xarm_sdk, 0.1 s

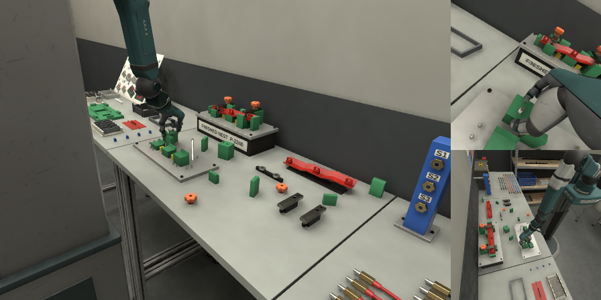R 268 -492 48, 26 4 -96, -1 -100 -4, 25, tips 14 18 124, 14 72 125, 6 45 63. Base. Camera -633 4 445, 69 -59 -42, -64 -77 3
arm.set_servo_cartesian([267.7, -491.5, 48.3, -177.7, -15.3, -0.9])
arm.set_gripper_position(218)
arm.move_thumb(14.4, 18.4, 123.9)
arm.move_index(14.5, 71.5, 125.0)
arm.move_middle(6.2, 44.7, 63.2)
base.move(0.0, 0.0, 0.0)

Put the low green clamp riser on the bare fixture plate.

arm.set_servo_cartesian([267.7, -491.6, 46.1, -177.7, -15.3, -0.9])
arm.set_gripper_position(80)
arm.move_thumb(15.7, 38.6, 119.8)
arm.move_index(17.2, 52.7, 120.1)
base.move(0.2, 0.0, 0.0)
